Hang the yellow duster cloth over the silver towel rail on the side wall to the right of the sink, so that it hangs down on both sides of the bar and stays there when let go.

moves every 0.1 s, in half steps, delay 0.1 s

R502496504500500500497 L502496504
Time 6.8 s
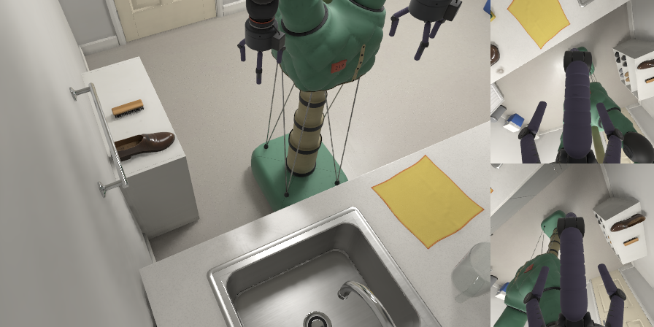C555 R506691467500600500410500457102e506590546 L601665461500600500410500457102e626596545

R506500502500498500500
R512504502500496500496 L503496505
R524514496497492500500 L508496506
R536524490497486500497 L513494510
R554536484494480501500 L517494511
R570546479494474501500 L520492513
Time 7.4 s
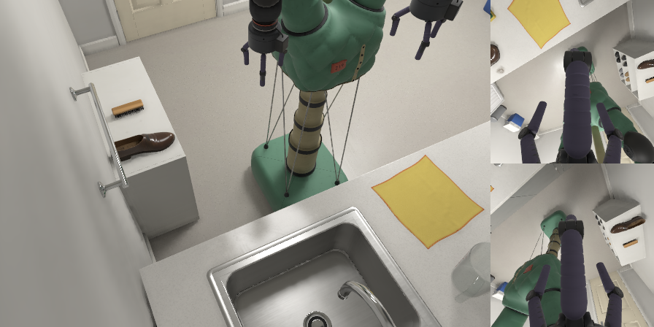C555 R510694466500600500412500453095e506591543 L602665461500600500410500457102e627595545

R587558475493468499500 L524490514
R601568470491462498495 L528488517
R609576466490460497500 L530488516
R615578464490458497497 L532490518
R617580463490456497500 L533488519
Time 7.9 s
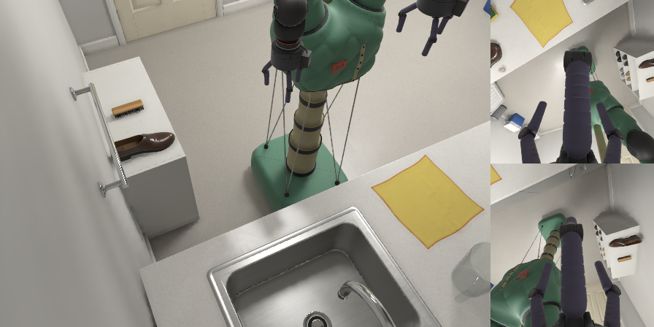C555 R528707460501600495425497434089e508595530 L607663463500600500410500457102e629594548

R618580464490456497500 L533488519
R618580464491456495497 L533488519
R618580464489456494495 L533488519
R618580464489456494500 L532488518
R618582464489456494497 L530490516
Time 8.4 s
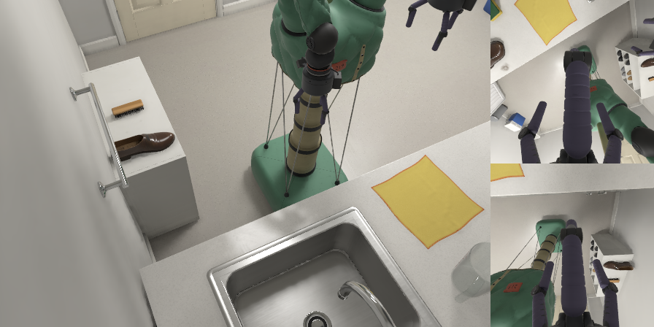C555 R550723452505599491448495415082e516603512 L613662466500600500409500457102e633593552

R618582464491456493500 L528490517
R617582463491456493500 L526490516
R618580464490456490500 L522492515
R618580464490456490496 L517492511
R620580462490456490500 L513494510
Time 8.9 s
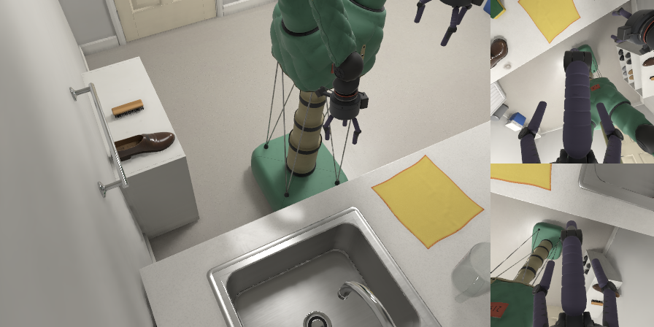C555 R573740444513598488475492404077e529615495 L618660469500600500410500457102e635592555

R618580461490456490500
R618580461490456487500
R617580463490456487496
R613578464492458488500
R603572467492460488500
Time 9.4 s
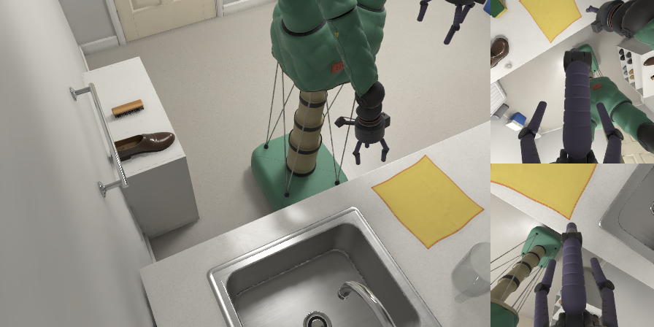C555 R596756437524597489504487401071e543630481 L620660469500600500410500457102e635592556

R591562470494466488500
R576550476496472489500
R558536482496478492500
R541524487497484495500
R526514493
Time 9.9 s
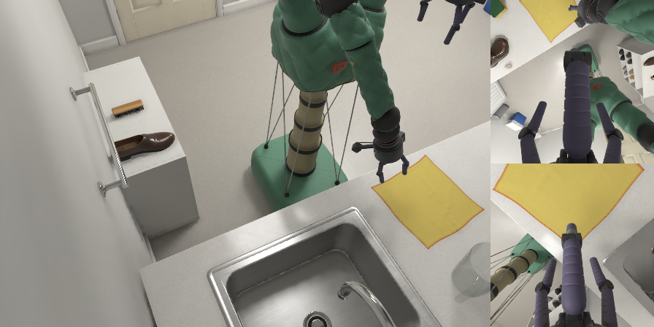C555 R612768432532595492523484404071e552642474 L620660469500600500410500457102e635591556

hold
hold
hold
hold
hold
hold
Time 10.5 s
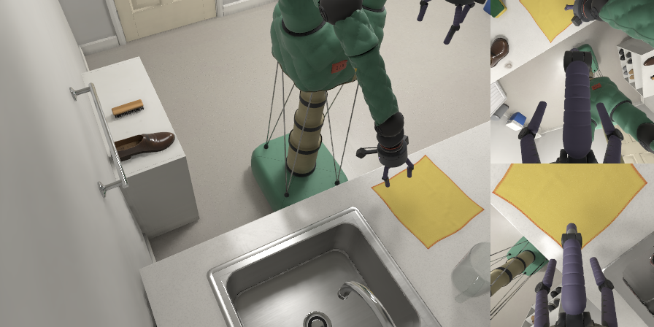C555 R615770431533594492526483405071e554644473 L620660469500600500410500457102e635592556

R500496503 L501494506
R499494504
hold
L501496506
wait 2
R504506501
R513518500
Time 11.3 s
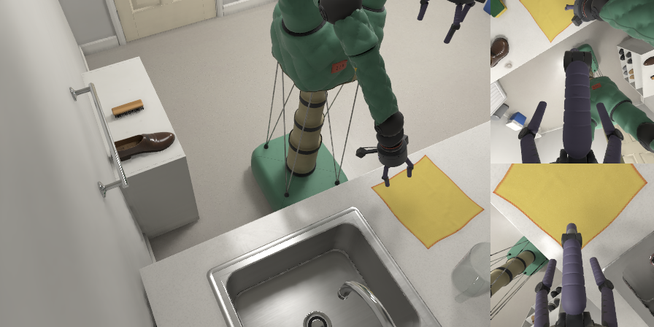C555 R615769431533594492526483405071e554644474 L620660470500600500410500457102e635591556

R524542499
R535562497498498499500
R541576494
R541580494
R531574497
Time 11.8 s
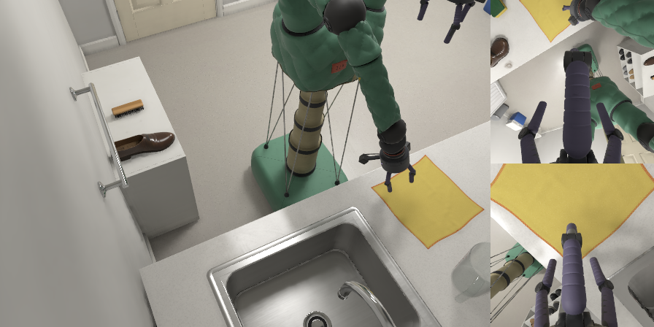C555 R620780430533594492527483405071e559655471 L620660470500600500410500457102e635591556

R521562499
R510544500
R504528501500500500487
R500512503500502500500
R498508506500502500490
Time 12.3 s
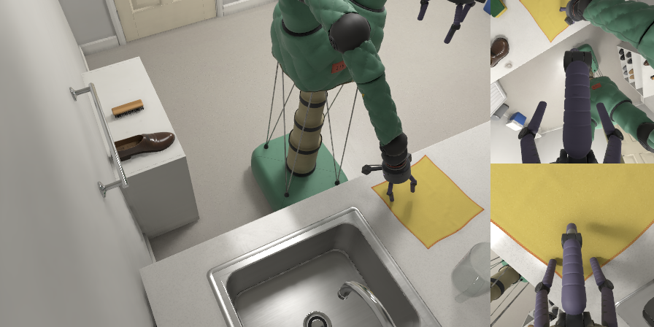C555 R624790429533594492526483405071e562664470 L620660470500600500410500457102e635591556

R495506506500502500490
R492506507500502500490
R491508508500502500490
R488508508500502500490
R488508511500500500490
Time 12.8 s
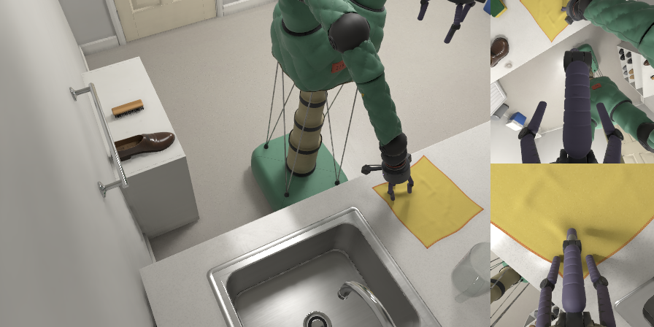C555 R623790429533594491525483405048e562663470 L620660470500600500410500457102e635591556

R488508511500500500490
R488510511500502500490
R490510510501502498490
R490512510501502498490
R490512510500502500490
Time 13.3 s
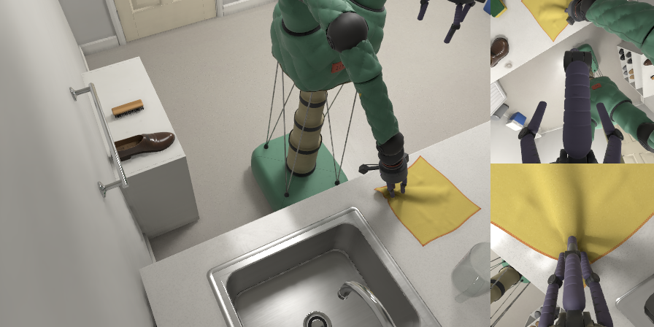C555 R621790429534594491524482405025e560663470 L620660470500600500410500457102e635591556

R493512509502500501490
R495510509502500501491
R498508506500500500494
hold
R498506506
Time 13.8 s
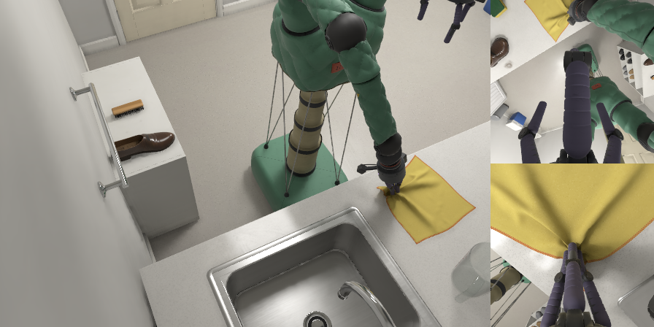C555 R620791430534594491523483404006e560663470 L620660470500600500410500457102e635591556

hold
hold
R498506506502500501490
hold
hold
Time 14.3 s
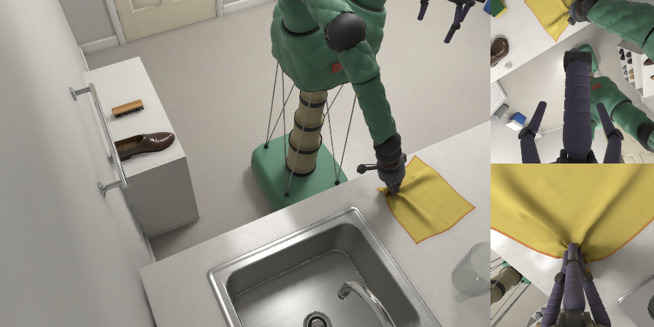C555 R620791430534594491523482404005e560663470 L620660470500600500410500457102e635591556

hold
R498498506
R495490506
R489474507500500503500
R487452507
R482426506501504506500
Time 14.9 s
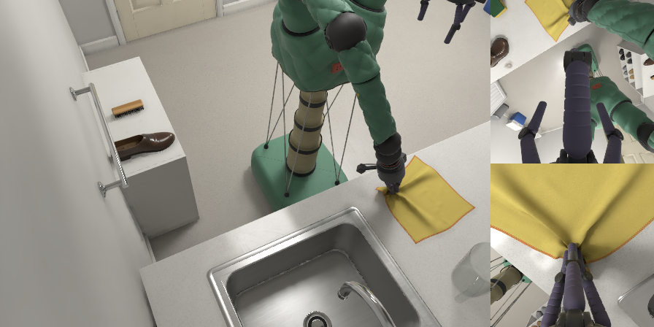C555 R619789430533594491523483404005e559660470 L620660469500600500410500457102e635591556

R477404507502506507500
R472384506503512510500
R469370506503516510500
R467358507503522510500
R465352508505526509500
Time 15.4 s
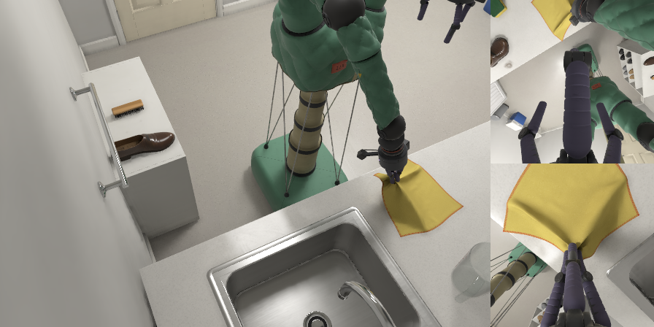C555 R614769431528595490517485403005e554641476 L620660470500600500410500457102e635591556

R464348510505530509500
R460348509507532511500
R454354509505532509500
R443362511507534508500
R429374512505536507500
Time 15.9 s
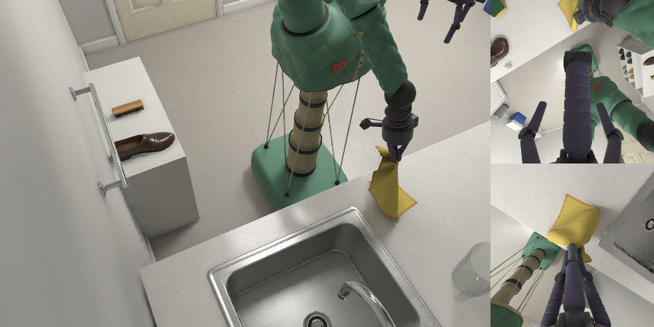C555 R607741432520597488498488401005e546621486 L620660470500600500410500457102e635591556

R415386514506540505500
R397402517505542504500
R381414521503544502500
R370424522503546502500
R362432523502548501500
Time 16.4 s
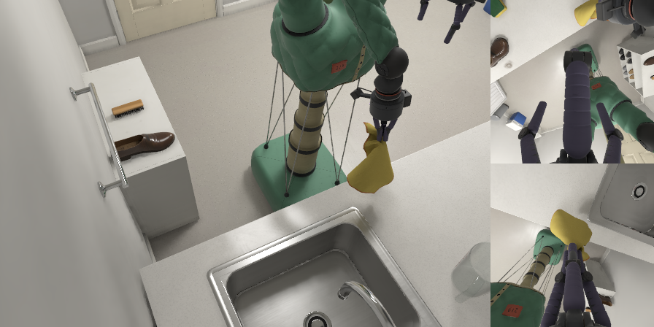C555 R588721434514598486472490405005e532607498 L620660470500600500410500457102e635591556

R359434523502548501500
R356436523502548501500
R356436523502548501500
R355436525502548501500
R356436523502548501500
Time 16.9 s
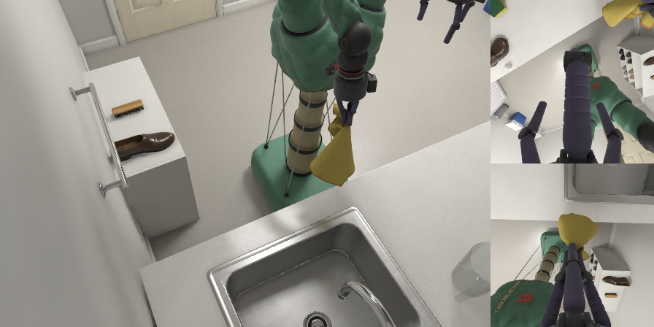C555 R561708438509598482443491418005e517599513 L620660470500600500410500457102e635591556

R355436525502548501500
R356436523502548501500
R358436525502548501500
R358436525502550501500
R356434523502550501500
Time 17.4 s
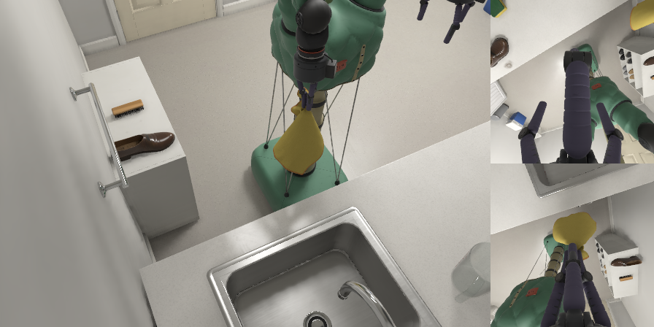C555 R532697442503598481420491440005e508594529 L620660470500600500410500457102e635592556

R355434525502548501500
R356434523502548501500
R358434525502548501500
R358434525502548501500
R356434526502548501500
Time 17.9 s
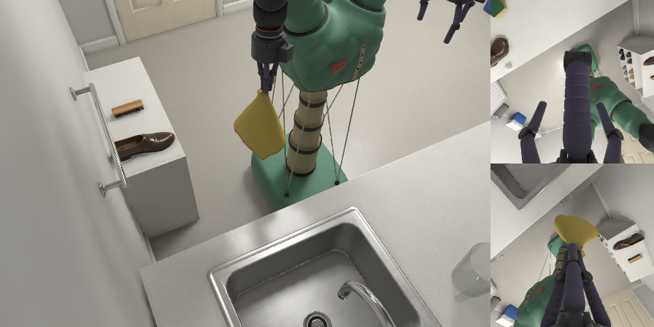C555 R504685445498598482405492469005e505591539 L620660470500600500410500457102e635592556

R355434525502548501500
R355434525502550501500
R356436523502548501500
R356436523502548501500
R357440522502546501500
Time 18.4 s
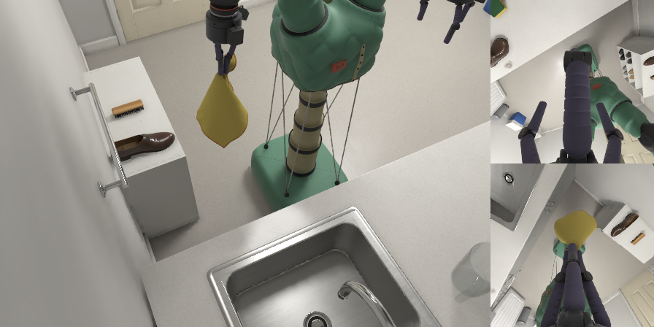C555 R476673449492598485400492500004e505590540 L620660470500600500410500457102e635592556

R357444519499542502500
R358450517499540502500
R359456513499536502500
R360460509500534503500
R360466506499530504500
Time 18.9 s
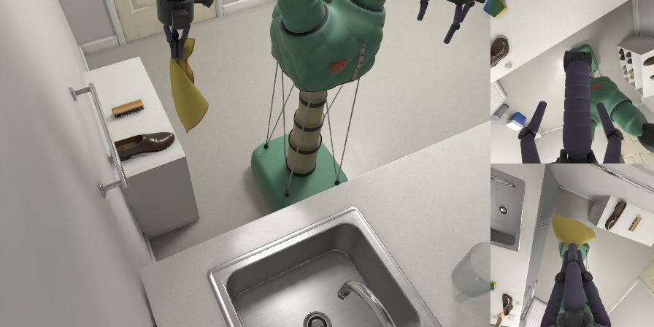C555 R448663452489599487404492527004e500592533 L620660470500600500410500457102e635592556

R361468504499528504500
R362470503498528503500
R362472503498528503500
R369474503498526503500
R379476504499524504500
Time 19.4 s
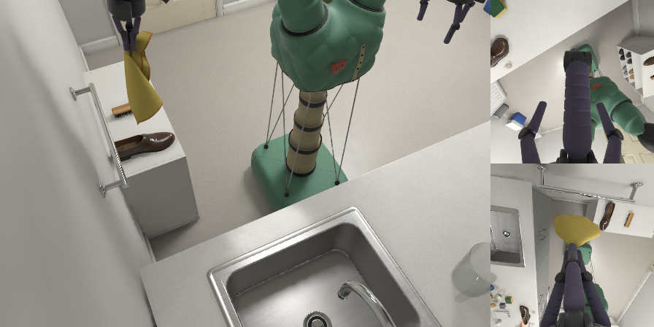C555 R421658452485598489411492546004e488601522 L620660470500600500410500457102e635591556

R398478503499520504500
R418482504499516504500
R441486504499512504500
R459490503499508502500
R478492505
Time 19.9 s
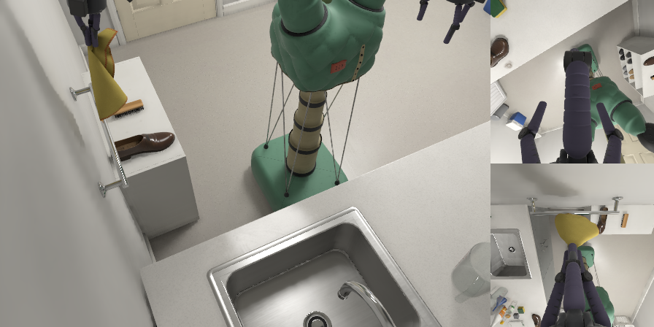C555 R403655451482598491418490556004e478611514 L619660469500600500410500457102e636591556

hold
hold
hold
hold
hold
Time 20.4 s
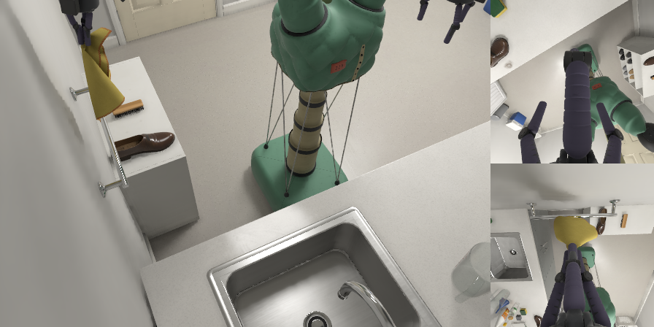C555 R401654451482598491418490557004e477613513 L620660470500600500410500457102e636591556

hold
hold
hold
R503496505
hold
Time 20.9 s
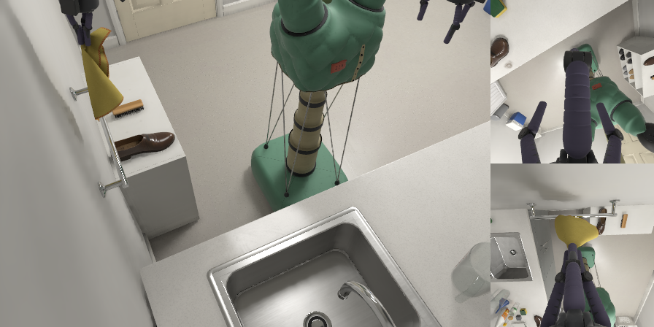C555 R400654451482598491418490557004e477613513 L620660469500600500410500457102e636591556

hold
hold
hold
hold
hold
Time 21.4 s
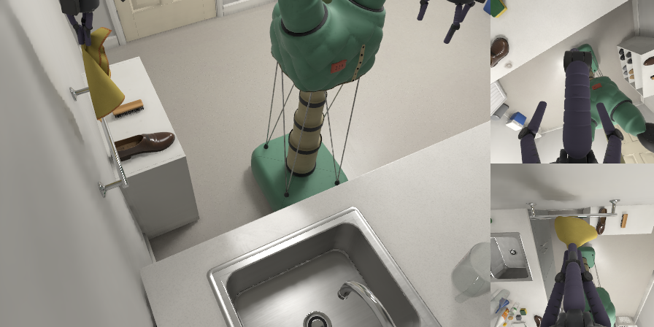C555 R401654451482598491418490557004e477613513 L620660470500600500410500457102e636591556

hold
hold
hold
hold
hold
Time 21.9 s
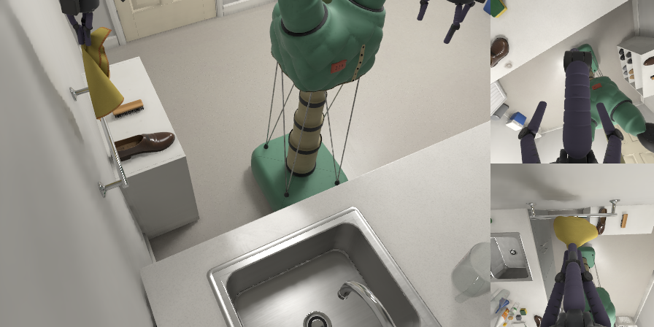C555 R401654451482598491418490557004e477613513 L620660470500600500410500457102e636591556

hold
hold
hold
hold
hold
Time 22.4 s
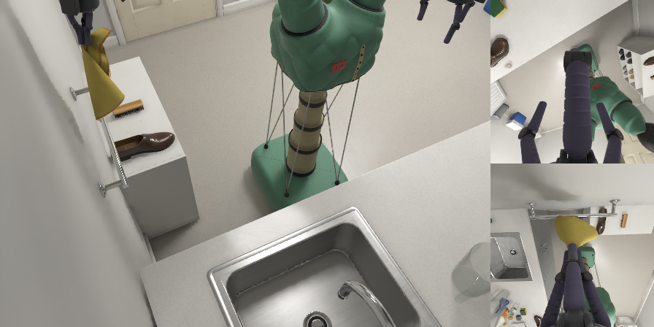C555 R401654451482598491418490557004e477613513 L620660470500600500410500457102e636591556

hold
hold
hold
hold
hold
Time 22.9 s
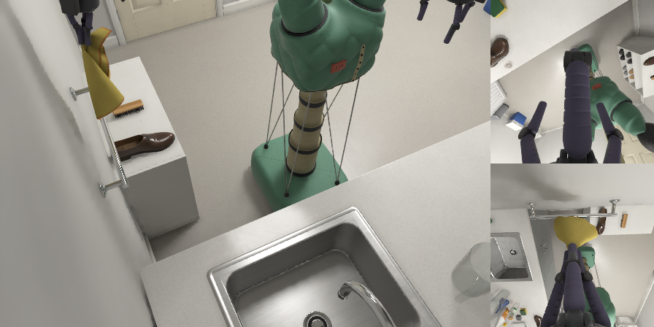C555 R401654451482598491418490557004e477613513 L620660470500600500410500457102e636591556

hold
hold
hold
hold
hold
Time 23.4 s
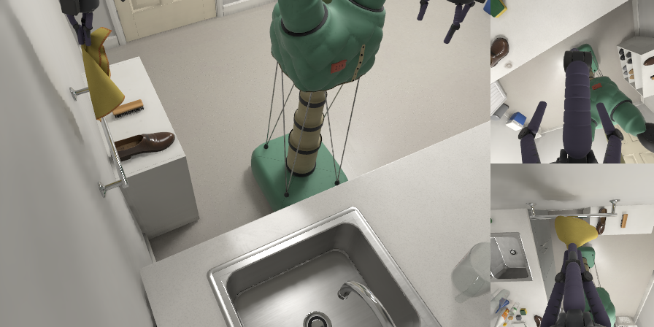C555 R401654451482598491418490557004e477613513 L620660470500600500410500457102e636591556

hold
hold
hold
hold
hold
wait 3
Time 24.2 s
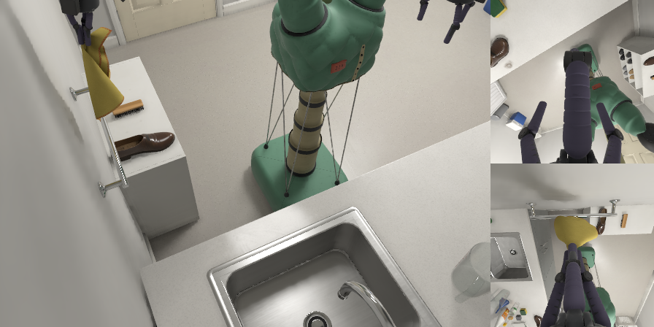C555 R401654451482598491418490557004e477613513 L620660470500600500410500457102e636591556

hold
hold
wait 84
R496496502499502504500
R490498500497502510500
R478500495493502518500
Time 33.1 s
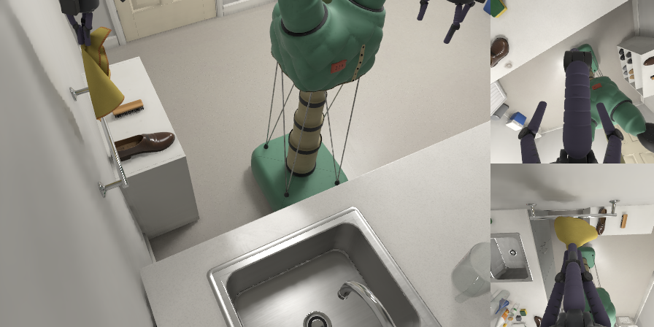C555 R400654451480598491419489557004e477613513 L620660470500600500410500457102e636591556

R466502491487500526500
R453502485483500535500
R444506484480500541500
R441506481479502545500
R441512481479502545500
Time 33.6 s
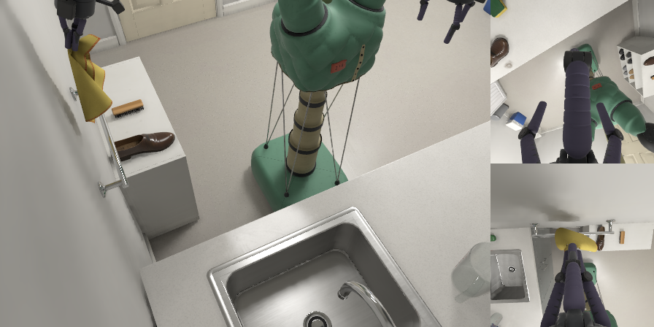C555 R391656448460590481423478559004e481608517 L620660470500600500410500457102e636591556

R450526483482500539500
R460546486485500532500
R471574492490500523500
R483600496493500515500
R492618501
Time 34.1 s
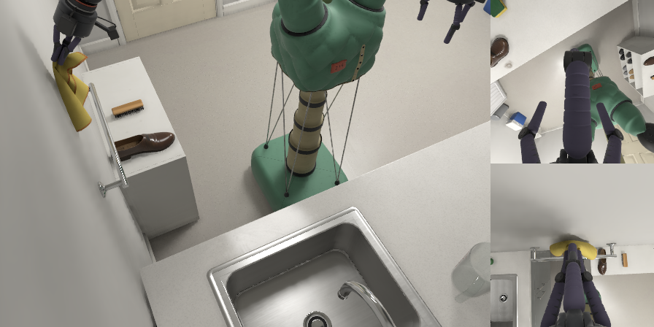C555 R382667444443578474429468562004e482607519 L620660470500600500410500457102e636592556

R498628503
R502632504
R502634504
R502636504
R502634504
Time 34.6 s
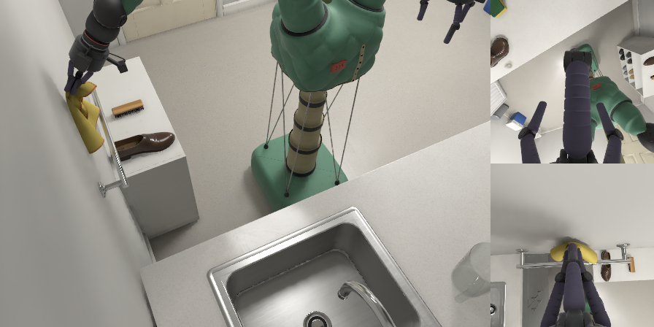C555 R382693444441577473429467562004e478614516 L620660470500600500410500457102e636592556

R503634505
R505632507
R511616509
R521598512
R538566520
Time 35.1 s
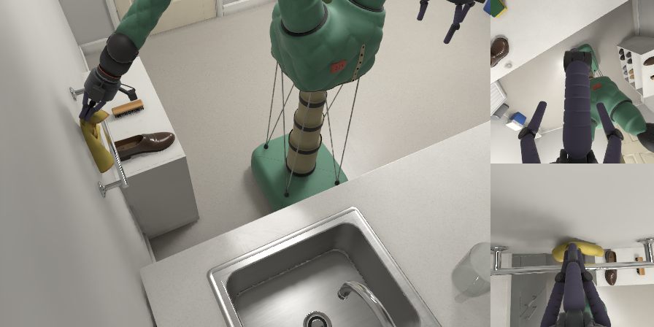C555 R383719445441577473429467562004e474625512 L619660469500600500410500457102e636591556

R554538528
R568516534
R575512537500500497500
R574520536501500496500
R569534535502500494500
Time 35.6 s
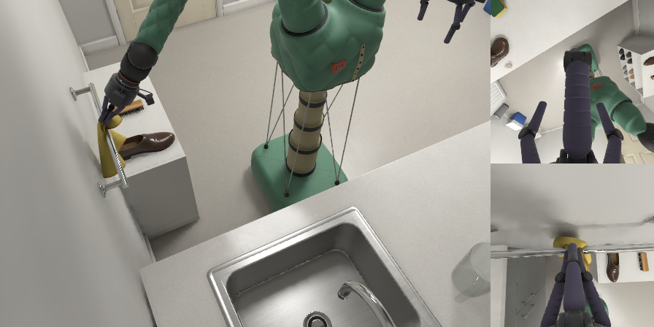C555 R395725451442577473429468562004e481625516 L620660470500600500410500457102e636591556

R559550529502500494500
R548564523502500494500
R533574516502500494500
R520580511504500495500
R500582503504500495500
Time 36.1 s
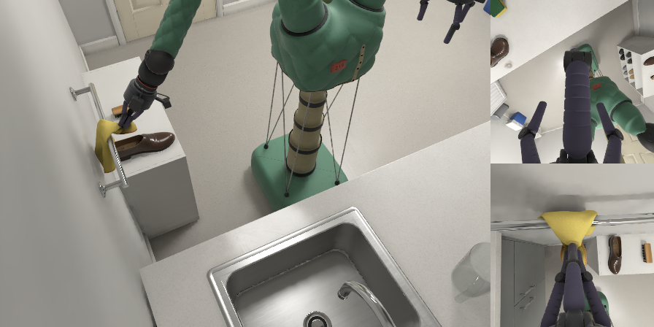C555 R404737454445579474428469562004e483631517 L620660470500600500410500457102e635592556

R487582497502500494500
R477574494501500496500
R473564492501500496500
R477546494
R484530495
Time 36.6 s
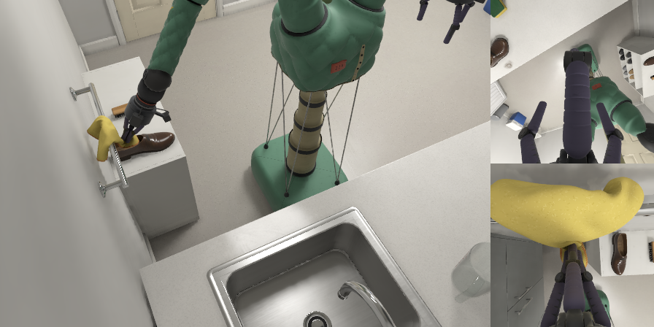C555 R400752453448582476426471561004e477641512 L619660469500600500410500457102e636592556

R491516498
hold
hold
hold
hold
